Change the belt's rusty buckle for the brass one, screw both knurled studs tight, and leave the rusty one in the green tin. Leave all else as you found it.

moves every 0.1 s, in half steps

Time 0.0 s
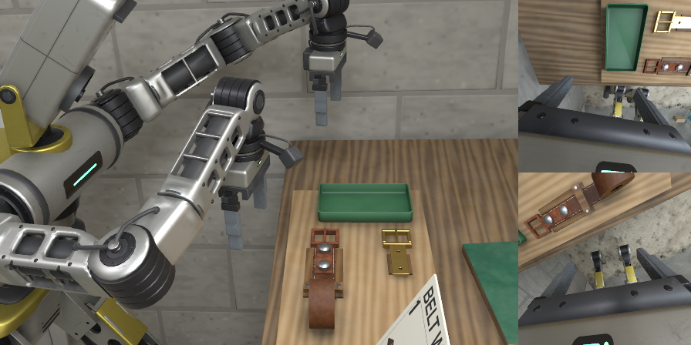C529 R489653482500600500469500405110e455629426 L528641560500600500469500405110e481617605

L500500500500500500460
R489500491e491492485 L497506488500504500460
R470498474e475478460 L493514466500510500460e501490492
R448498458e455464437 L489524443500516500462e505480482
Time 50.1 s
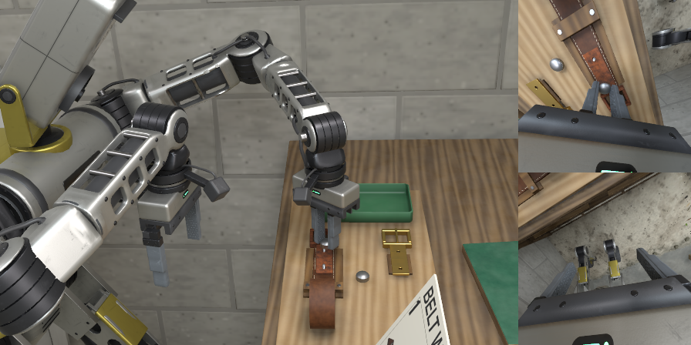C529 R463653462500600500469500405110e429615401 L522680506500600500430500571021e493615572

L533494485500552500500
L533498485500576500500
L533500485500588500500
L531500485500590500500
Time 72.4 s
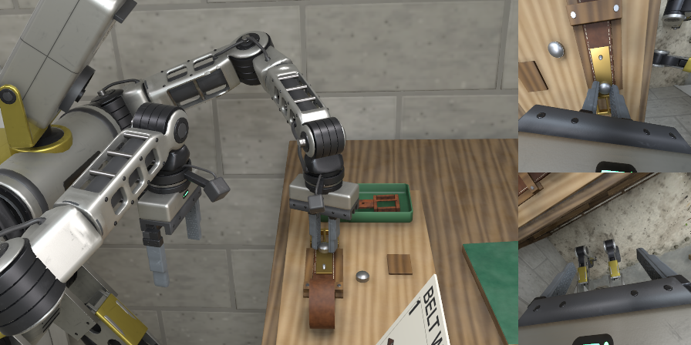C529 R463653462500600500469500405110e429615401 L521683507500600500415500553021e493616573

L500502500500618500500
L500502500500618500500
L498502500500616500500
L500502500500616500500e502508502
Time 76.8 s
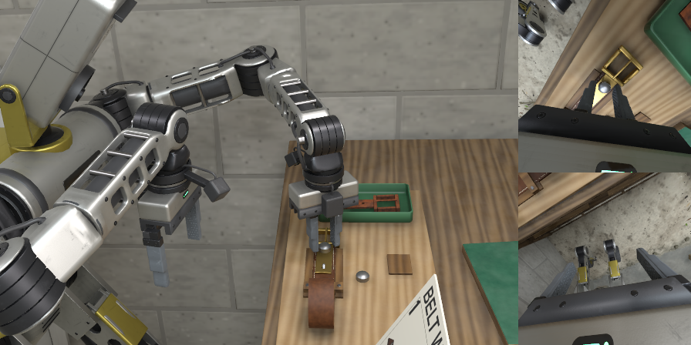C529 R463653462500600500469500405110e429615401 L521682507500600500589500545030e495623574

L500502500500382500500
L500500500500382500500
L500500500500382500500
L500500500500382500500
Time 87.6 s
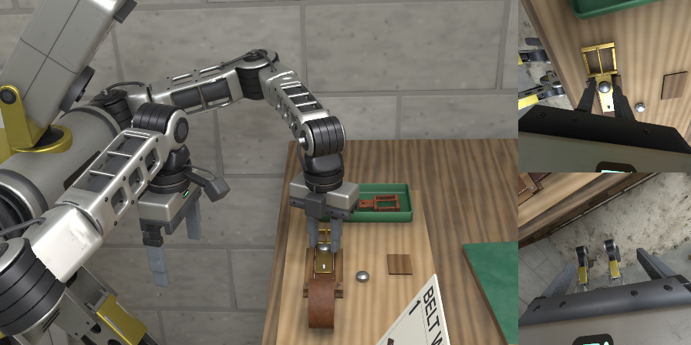C529 R463653462500600500469500405110e429615401 L521682507500600500591500459030e495625574

L500500500498382500500
L500500500500382500500
L500500500500382500500
L500500500500382500500
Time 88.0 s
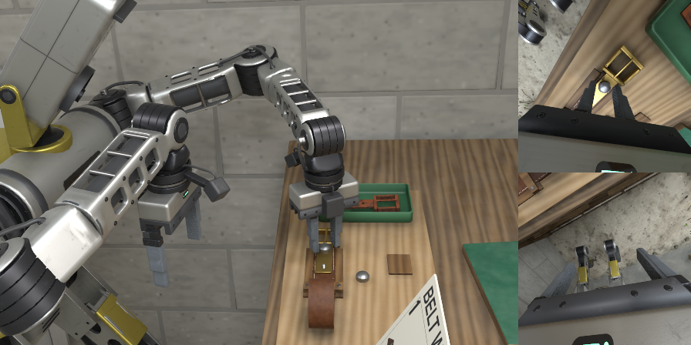C529 R463653462500600500469500405110e429615401 L521682507500600500589500545030e495622574

L500500500500380500500e496484498
L500500500500380500500
L500500500500382500500
L500500500500382500500
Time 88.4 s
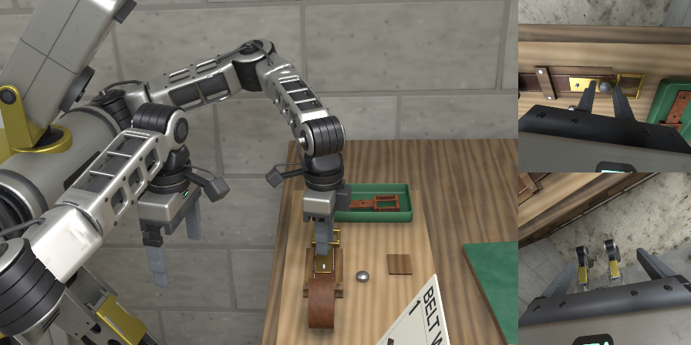C529 R463653462500600500469500405110e429615401 L521682507500600500520500598030e494620574

L500498500500382500500
L500500500500382500500e496482494
L500502500500382500500
L500504500500380502500
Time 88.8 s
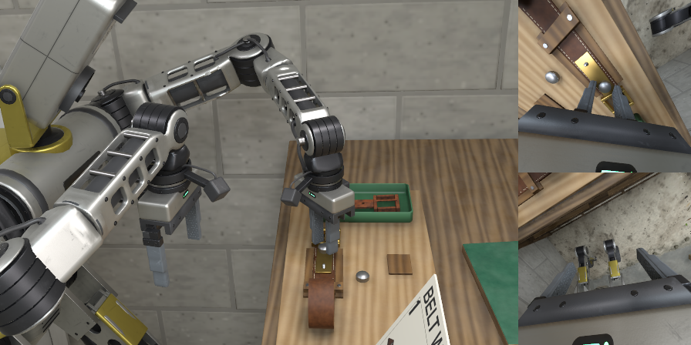C529 R463653462500600500469500405110e429615401 L521682507500600500436500577030e493616573

L500506500500388500500
L500504500500430500500
hold
L500500500
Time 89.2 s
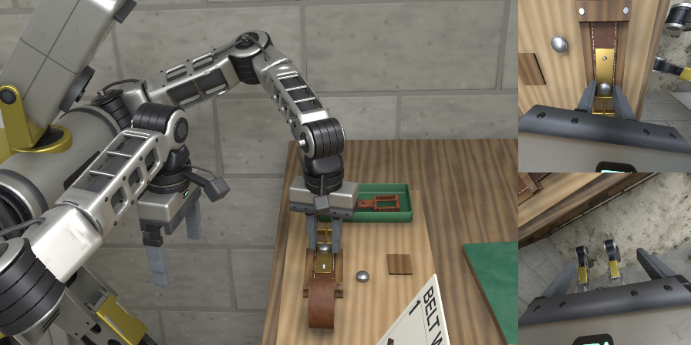C529 R463653462500600500469500405110e429615401 L521683507500600500406500534030e493615572

hold
L500500500500500500470
hold
hold
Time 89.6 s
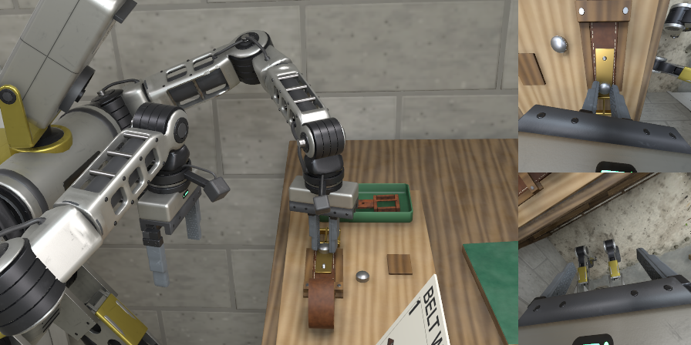C529 R463653462500600500469500405110e429615401 L521683507500600500406500534021e493615572

hold
L500500500500508500500
L500500500500550500500
L500500500500594500500
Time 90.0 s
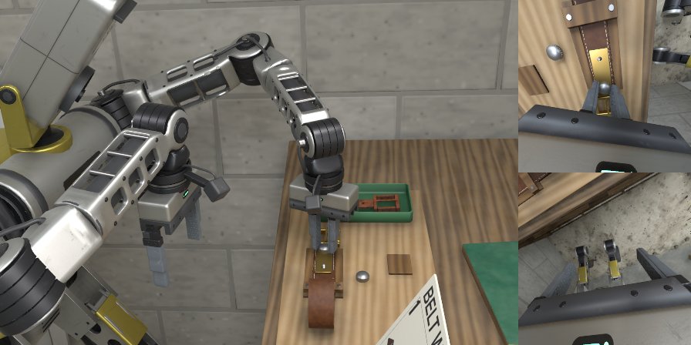C529 R463653462500600500469500405110e429615401 L521683507500600500418500557021e493616573

L500500500500614500500e504510500
L500500500500618500500
L500500500500618500500
L500500500500618500500
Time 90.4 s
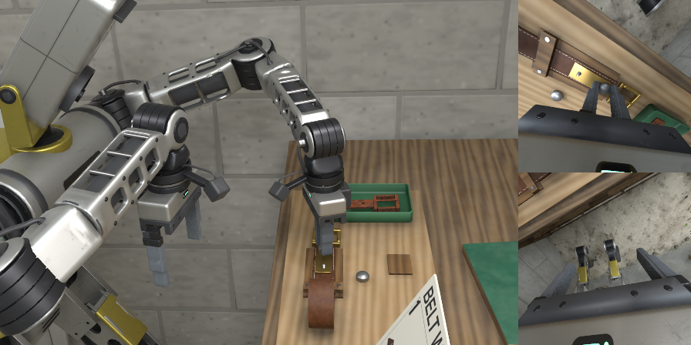C529 R463653462500600500469500405110e429615401 L520683507500600500491500600021e494619573

L502500502500620500500
L502500502500620500500
L502500500498618500500e500504504
L502500500498618500500
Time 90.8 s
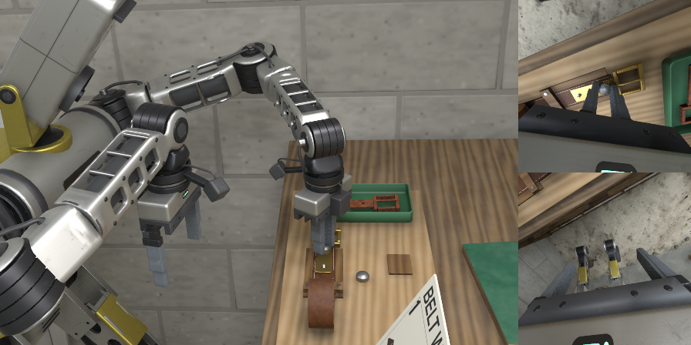C529 R463653462500600500469500405110e429615401 L520683507499600500571500570020e495621574

L504500498498622498500
L504500498498620498500
L502500498500618498500
L502500498500618500500
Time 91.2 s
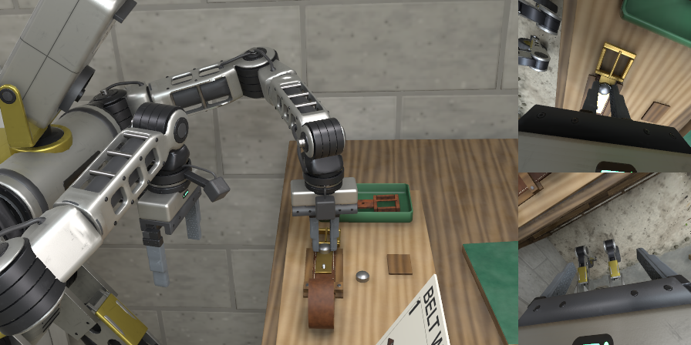C529 R463653462500600500469500405110e429615401 L521683507500600500599500488020e495624574

L502502498498618500500
L500500498498618500500
L500500498500620500500e500502500
L500500498500620500500
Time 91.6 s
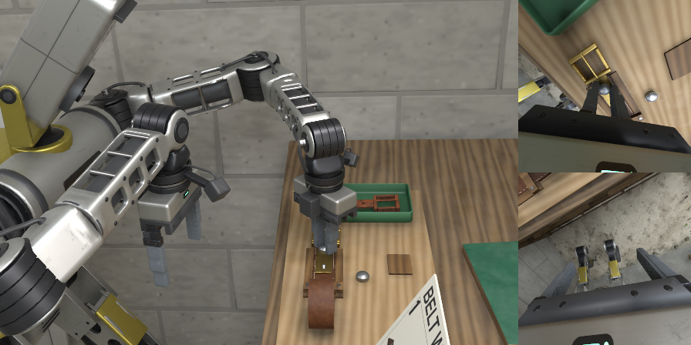C529 R463653462500600500469500405110e429615401 L521683507500600500553500415020e496626574

L500500498500618500500
L500500500500618500500
L502502502500622500500
L500502500500614500500
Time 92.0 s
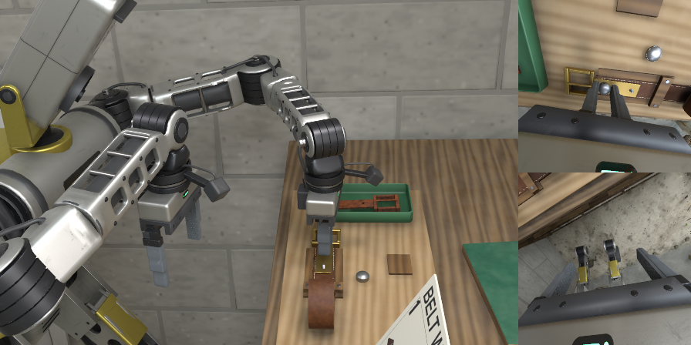C529 R463653462500600500469500405110e429615401 L521683507500600500469500405021e496628574

L498502502500572500500
L500502502500526500500
hold
L500502502500502500500
hold
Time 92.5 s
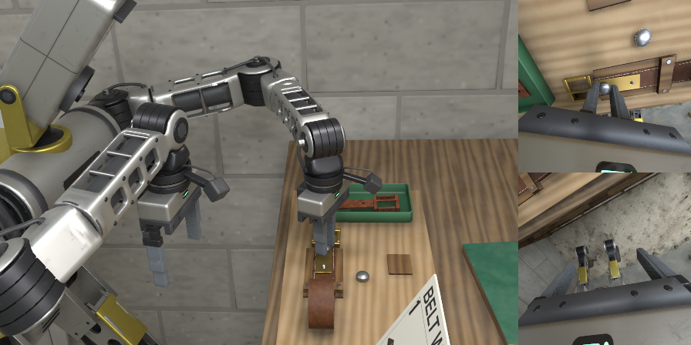C529 R463653462500600500469500405110e429615401 L521683507500600500449500414020e496629575

L500502502500502500504
L500502502500512500500
L500502502500522500500
L500502502500518500500
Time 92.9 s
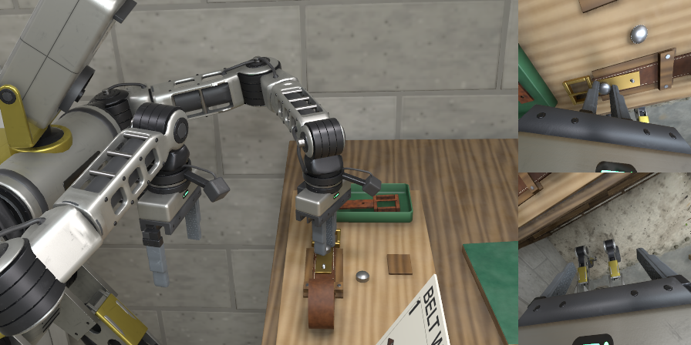C529 R463653462500600500469500405110e429615401 L521683507500600500441500419021e496629575

L500502502500508500514
L500502502502502500506
L500500500500500500494e500494498
Le500492498
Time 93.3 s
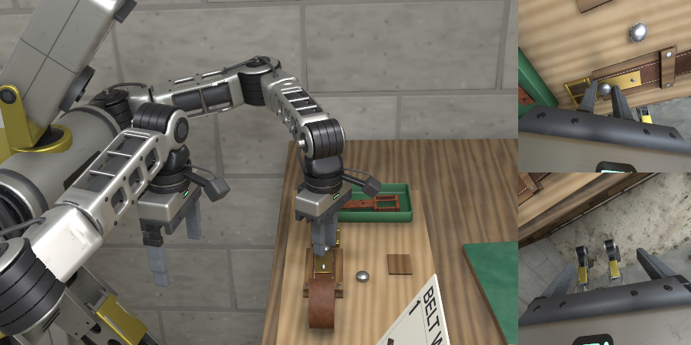C529 R463653462500600500469500405110e429615401 L521683507500600500440500420029e496628575

L500498500500500500500
hold
hold
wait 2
L505486492500492500503
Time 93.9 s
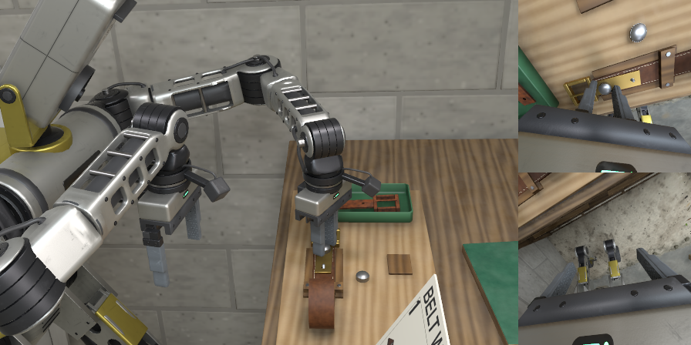C529 R463653462500600500469500405110e429615401 L521683507500600500441500420029e496628575

L513474483500478500500
L520478470500446500496
L527492464500416500500
L531500457500400500508
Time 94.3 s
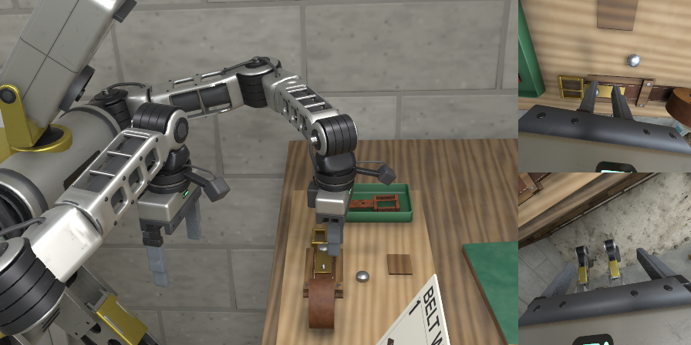C529 R463653462500600500469500405110e429615401 L525679501500600500475500403026e496626567

L531502457500396500500
L531502457500398500500
L531502459500404498500
L529502465500432498500
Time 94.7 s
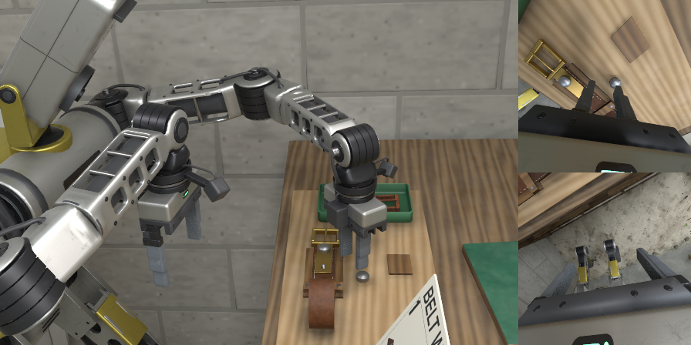C529 R463653462500600500469500405110e429615401 L533680491500600501554501416034e496626554

L524502472500462500500
L513502483
L503500494500496498500
hold
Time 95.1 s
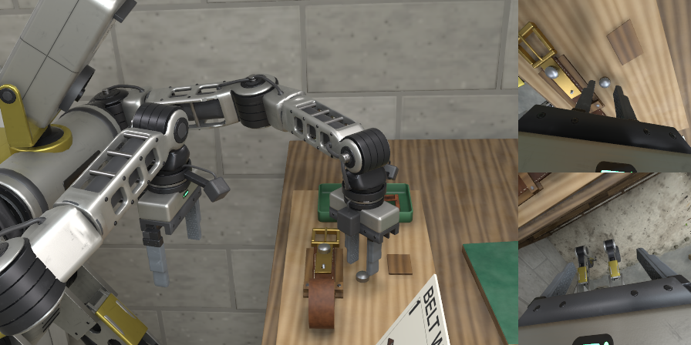C529 R463653462500600500469500405110e429615401 L535680488500600501563501422034e495627547

hold
hold
L502516500
L502530500
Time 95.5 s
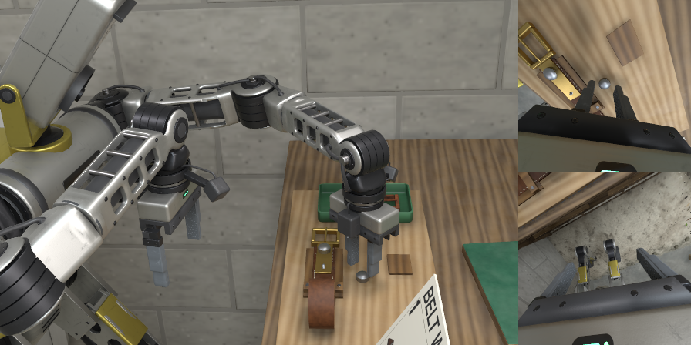C529 R463653462500600500469500405110e429615401 L535681488500600500563500422034e495628548

L502532500
L500520502
hold
L500502500
